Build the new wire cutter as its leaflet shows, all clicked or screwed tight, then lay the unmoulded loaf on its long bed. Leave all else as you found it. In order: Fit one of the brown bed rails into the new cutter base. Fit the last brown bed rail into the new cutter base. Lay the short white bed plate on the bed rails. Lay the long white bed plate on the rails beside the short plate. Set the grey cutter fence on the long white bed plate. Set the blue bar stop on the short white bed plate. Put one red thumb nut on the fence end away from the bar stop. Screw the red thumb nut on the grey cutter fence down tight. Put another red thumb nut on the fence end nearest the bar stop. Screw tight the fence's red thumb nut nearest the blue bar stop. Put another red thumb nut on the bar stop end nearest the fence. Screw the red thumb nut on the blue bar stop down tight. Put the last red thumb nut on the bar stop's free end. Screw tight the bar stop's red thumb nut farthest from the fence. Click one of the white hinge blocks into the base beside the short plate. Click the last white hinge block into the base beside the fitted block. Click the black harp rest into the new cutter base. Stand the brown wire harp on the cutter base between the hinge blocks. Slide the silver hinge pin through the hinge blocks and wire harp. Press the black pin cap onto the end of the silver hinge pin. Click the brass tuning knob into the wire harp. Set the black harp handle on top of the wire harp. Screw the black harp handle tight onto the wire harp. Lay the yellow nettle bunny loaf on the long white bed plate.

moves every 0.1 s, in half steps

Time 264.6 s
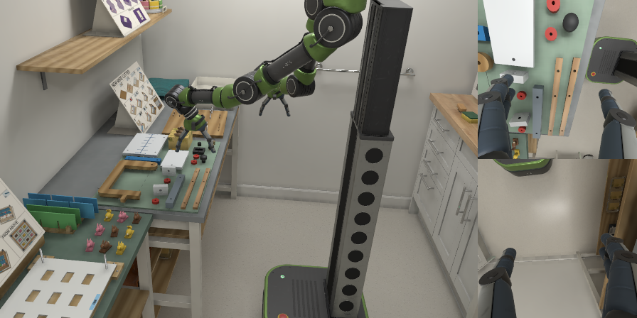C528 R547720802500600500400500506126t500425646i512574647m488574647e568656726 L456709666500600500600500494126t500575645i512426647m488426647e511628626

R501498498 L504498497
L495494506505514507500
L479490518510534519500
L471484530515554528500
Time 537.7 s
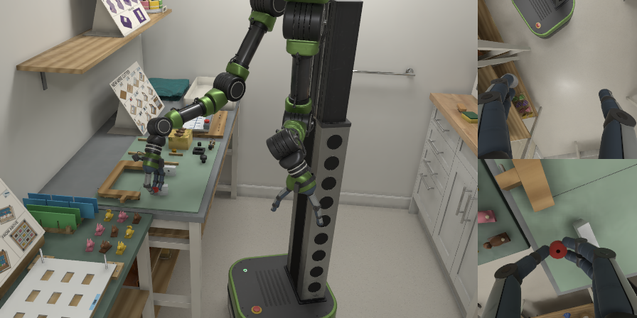C528 R423723611501600503532497595018t500481645i512516646m488517646e491647682 L548699538499600506589504454126t500575645i512426647m488426647e554659625

R476452625500484500500
R474464633500484500500
R475472636500484500500
R474478637501484498500
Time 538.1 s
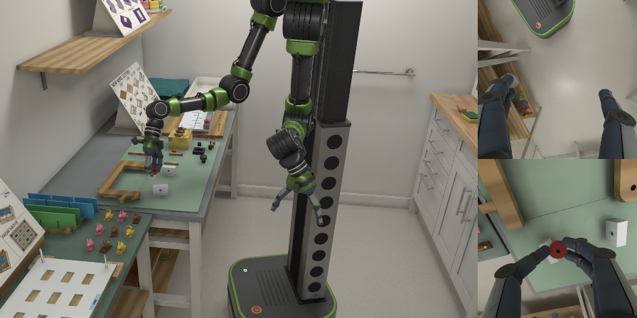C528 R419716633500600503523497597018t500481645i512516646m488517646e495652694 L548699539499600506589504454126t500575645i512426647m488426647e554659625

R474480637501484498500
R474482637501484498500
R474486637502484501500
R474488637502482501500
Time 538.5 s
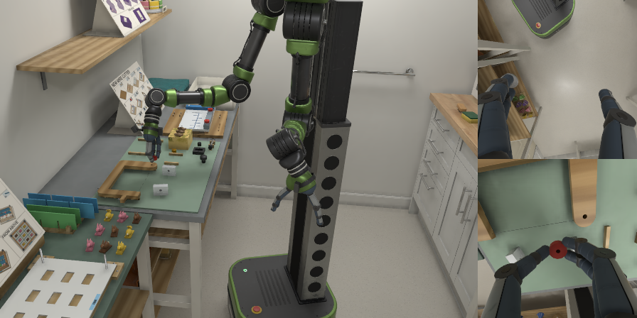C528 R414713656501600503514497599018t500481645i512516646m488517646e497655703 L548699538499600506589504454126t500575645i512426647m488426647e554659625

R474490637502482501500
R474490637500484500500
R474492637500484500500
R474494637501484498500
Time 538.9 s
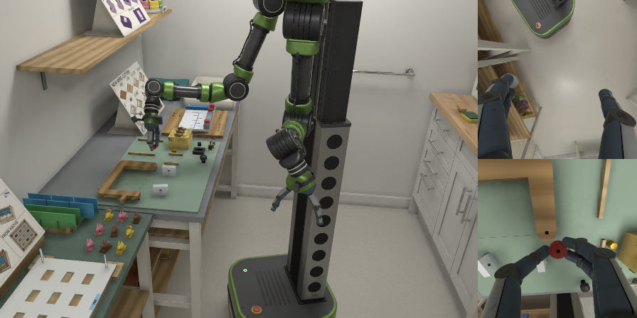C528 R410711679500600503504497600018t500481645i512516646m488517646e496655710 L548699539499600506589504454126t500575645i512426647m488426647e554659625

R474494637501484498500
R474496637503484499500
R473496639502484501500
R474498637502484501500
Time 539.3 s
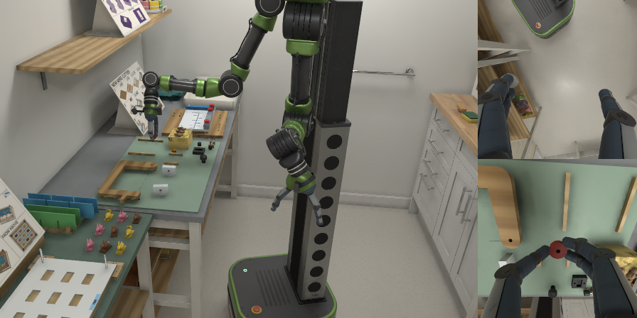C528 R405711702500600503495497600018t500481645i512516646m488517646e491653716 L548699539499600506589504454126t500575645i512426647m488426647e554659625

R474498637500484500500
R474502637500484500500
R474502637500484500500
R475506636502484501500
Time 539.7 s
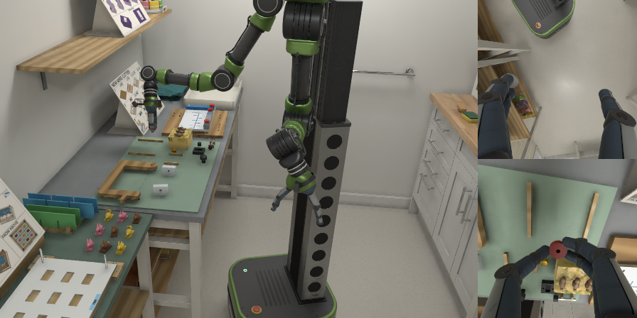C528 R401711725499600502485498599018t500481645i512516646m488517646e483649724 L548699539499600506589504454126t500575645i512426647m488426647e554659625

R476508629503484499500
R480512612503486499500
R484514587500488500500
R491510552
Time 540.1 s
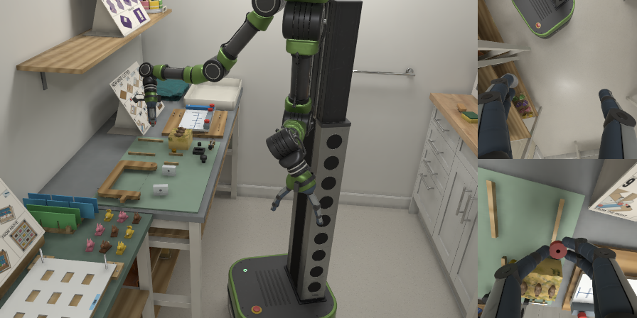C528 R397714745500600503477497597018t500481645i512516646m488517646e474641733 L548699539499600506589504454126t500575645i512426647m488426647e554659625

hold
R502500505
hold
hold
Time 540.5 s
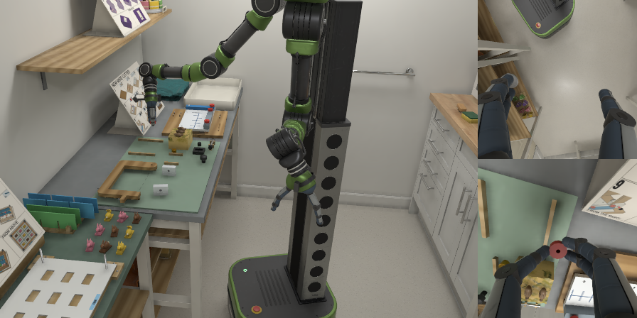C528 R396714748499600502475497597018t500481645i512516646m488517646e472640735 L548699539499600506589504454126t500575645i512426647m488426647e554659625

hold
hold
R502498496
hold
hold
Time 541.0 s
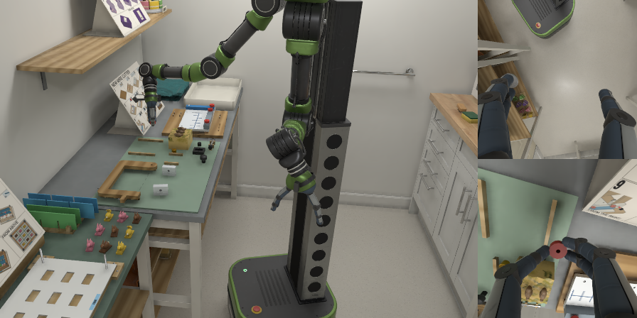C528 R396714748499600503476497597018t500481645i512516646m488517646e472640735 L548699539499600506589504454126t500575645i512426647m488426647e554659625

Ri500490497m500489496
hold
hold
B500497497
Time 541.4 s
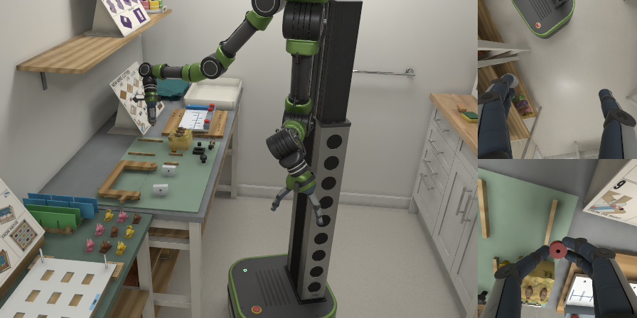C528 R396714748499600503476497597018t500481645i512516647m488517646e472640735 L548699539499600506589504454126t500575645i512426647m488426647e554659625

B498487489
R502500501 B495474477
R503502508500500500500 B493461466
B491452458
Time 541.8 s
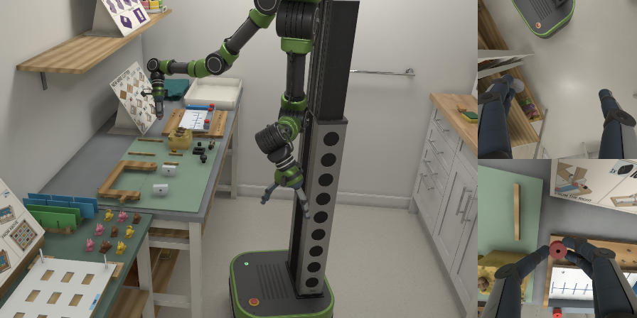C528 R404714772500600504483496599018t500481645i512515647m488517646e477640750 L538700551499600507585504447126t500575645i512426647m488426647e551658636

R502504514 B490447453
B490446452
B491449454
B492457461
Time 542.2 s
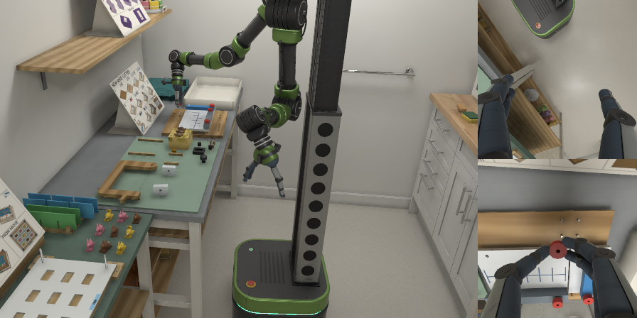C528 R421715819500600503498497600018t500481645i512515647m488517646e490640785 L523698582500600505577503436126t500575645i512426647m488426647e547659661

B494467470
B496480481
B498492492
hold
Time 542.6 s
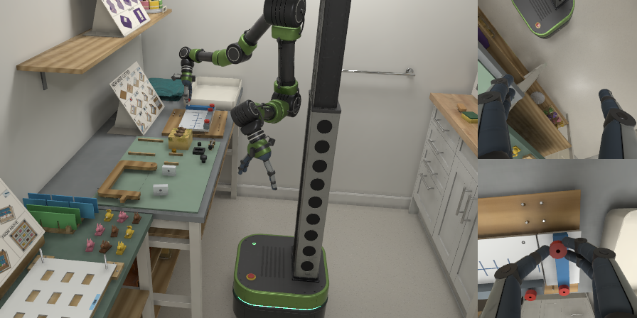C528 R429715832500600503502497600018t500481645i512515647m488517646e498640799 L519699590501600506573503432126t500575645i512426647m488426647e547659671

hold
hold
hold
hold
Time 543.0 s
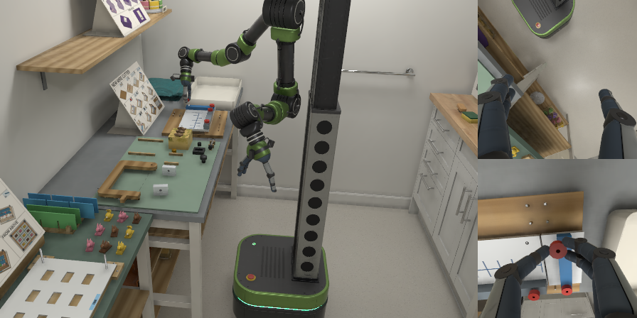C528 R428714831500600503502497600018t500481645i512515647m488517646e498640799 L518699589501600506573504432126t500575645i512426647m488426647e547659671

hold
hold
hold
hold
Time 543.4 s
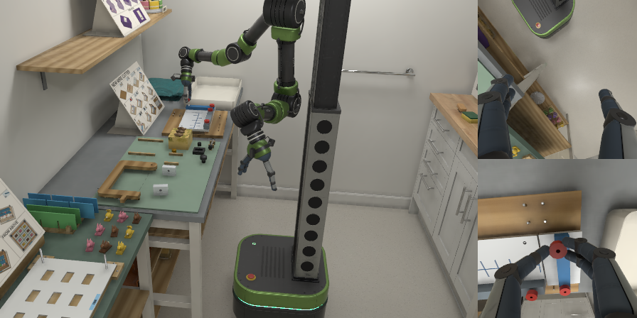C528 R428715832500600503502497600018t500481645i512515647m488517646e498640799 L519699590501600506573504432126t500575645i512426647m488426647e547659672

R510498503501502498500
R517498511504504497500
R517498511
R512498508
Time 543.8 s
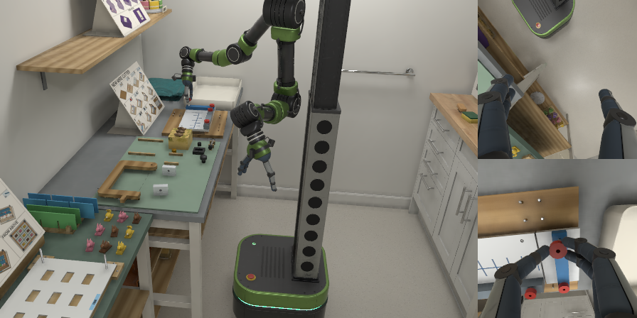C528 R430715833501600504504496600018t500481645i512515647m488517646e499641799 L519699590501600506573504432126t500575645i512426647m488426647e547659672

R505498503500500500500
hold
hold
hold
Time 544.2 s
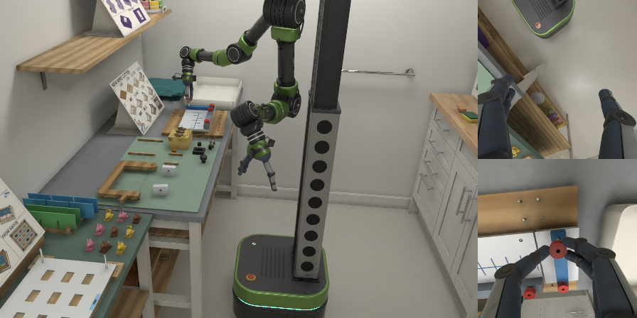C528 R430715833502600504504496600018t500481645i512515647m488517646e499641799 L519699590501600506573504432126t500575645i512426647m488426647e547659672

R504512502
R504524502
R504528502
R502524501501500503500
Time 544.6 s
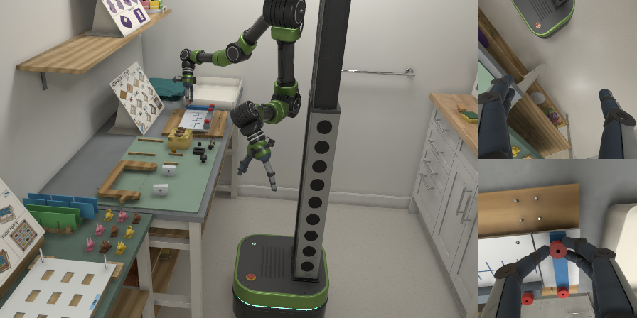C528 R430718833502600504504496600018t500481645i512515647m488517646e498640800 L519699590501600506573504432126t500575645i512426647m488426647e547659672

R502518501
R502514501
R503508499
hold
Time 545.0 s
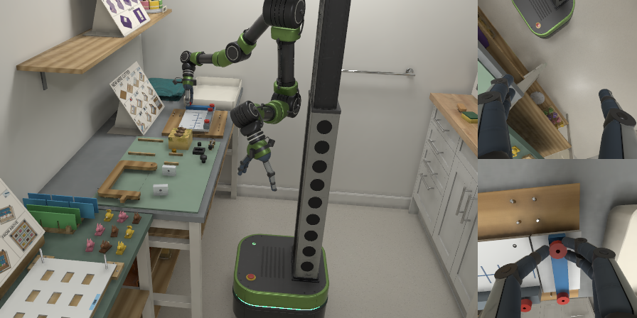C528 R430721834500600505504495600018t500481645i512515647m488517646e498639800 L519699590501600506573504432126t500575645i512426647m488426647e547659672

hold
hold
R503502499500540500500t500514495i500487495m500487495
R501502498500582500500t500515495m500486495
R500500500500612500500
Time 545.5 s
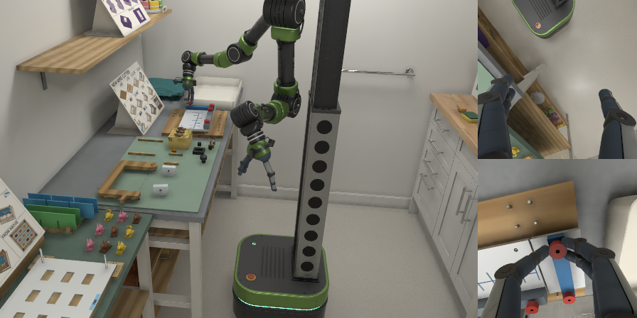C528 R430721834501600505522495597018t500481645i512515646m488517646e500642799 L519699590501600506573504432126t500575645i512426647m488426647e547659672

R500500500500624500500m500486495
R500500500499626502500
R500500500499628502500
R502500501499628502500
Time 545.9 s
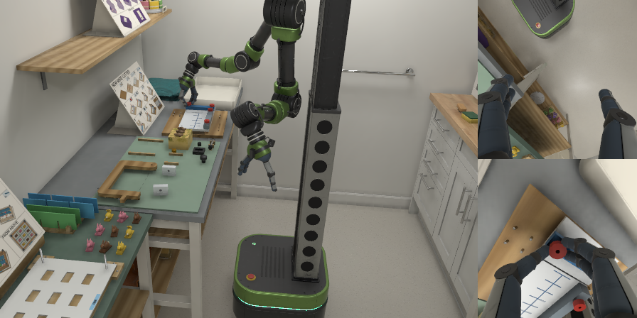C528 R430721834505600503580495559018t500481645i512514646m488516646e510649792 L519699590501600506573504432126t500575645i512426647m488426647e547659672

R502502501501628503500
R502502501501628503500
R502500501501620503500t500512496i500491497m500490496
R500500500501586503500t500504499i500497499m500496499
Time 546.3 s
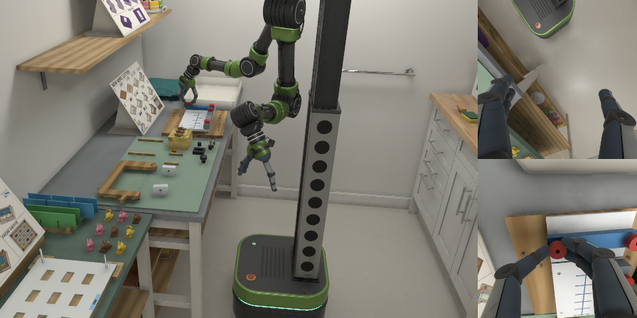C528 R430721834505600499599495491018t500481645i512514646m488516646e516653785 L519699589501600506573504432126t500575645i512426647m488426647e547659672

Rt500499500i500501500m500501500
R500500500501518503500t500498500i500502500m500502500
Rt500496500i500503500m500503500
R501500498t500496500i500504500m500503500
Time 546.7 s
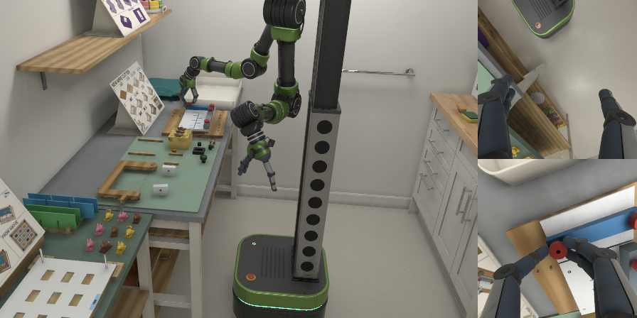C528 R430721834504600498596496471023t500478645i512517646m488520646e517654784 L519699590501600506573504432126t500575645i512426647m488426647e547659672

Rt500494500i500510500m500507500
Ri500508500
hold
hold
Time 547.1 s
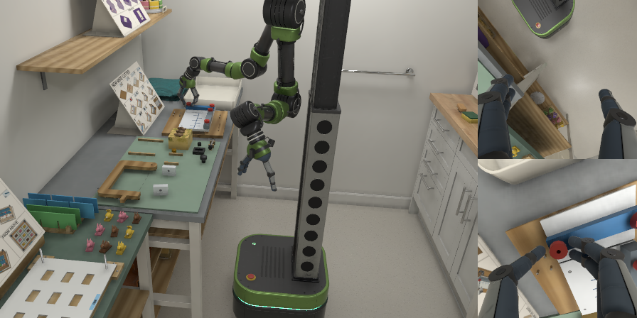C528 R430721834504600498596496471036t500473645i512525647m488526646e517654784 L518699590501600506573504432126t500575645i512426647m488426647e547659672

R503498499500494500500
R503498499501464498500
R501496498501430498500
R501496498500404500500
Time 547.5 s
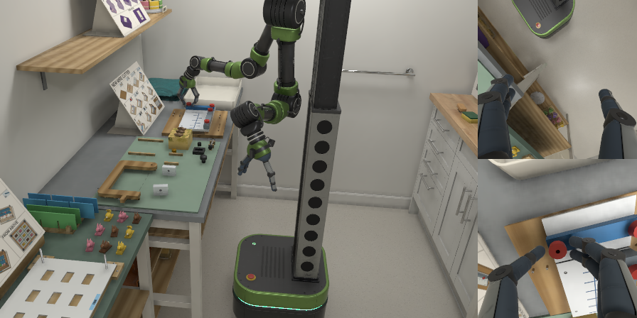C528 R430721834505600499599495487037t500472645i512526647m488526646e516654785 L519699590501600506573504432126t500575645i512426647m488426647e547659672

R501496498499392502500
R500496500499388502500
R499496497499388502500
R501496498499388502500
